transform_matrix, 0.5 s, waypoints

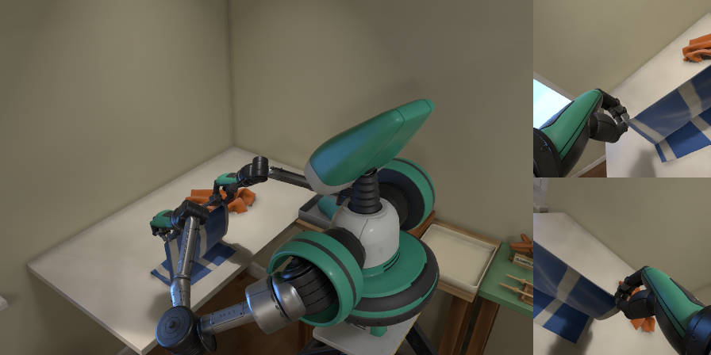R 587 -114 194, 22 1 -97, 97 5 22, 0, tips 16 44 122, 23 55 124, 6 55 124, -10 43 56, -22 42 51. L 585 127 195, 23 -1 -97, -97 4 -23, 0, tips 15 -43 122, 23 -56 124, 6 -54 123, -10 -43 56, -22 -42 51. Base. Camera -325 833 1072, 52 -68 -51, -79 -61 0
right matrix: -0.054 0.973 0.223 0.587 0.999 0.054 0.006 -0.114 -0.006 0.223 -0.975 0.194; gripper: 0.000; thumb: 0.016 0.044 0.122; index: 0.023 0.055 0.124; middle: 0.006 0.055 0.124; ring: -0.010 0.043 0.056; little: -0.022 0.042 0.051
left matrix: -0.044 -0.973 0.226 0.585 -0.999 0.043 -0.010 0.127 0.000 -0.226 -0.974 0.195; gripper: 0.000; thumb: 0.015 -0.043 0.122; index: 0.023 -0.056 0.124; middle: 0.006 -0.054 0.123; ring: -0.010 -0.043 0.056; little: -0.022 -0.042 0.051
base: 0.000 0.000 0.000

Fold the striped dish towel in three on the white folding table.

right matrix: -0.054 0.973 0.224 0.592 0.999 0.054 0.006 -0.113 -0.006 0.224 -0.975 0.229; thumb: 0.016 0.051 0.120; index: 0.022 0.050 0.123; middle: 0.006 0.052 0.122
left matrix: -0.044 -0.973 0.225 0.591 -0.999 0.043 -0.010 0.128 0.000 -0.225 -0.974 0.229; thumb: 0.017 -0.050 0.119; index: 0.022 -0.052 0.123; middle: 0.005 -0.052 0.122; ring: -0.010 -0.042 0.056
base: 0.001 0.000 0.000
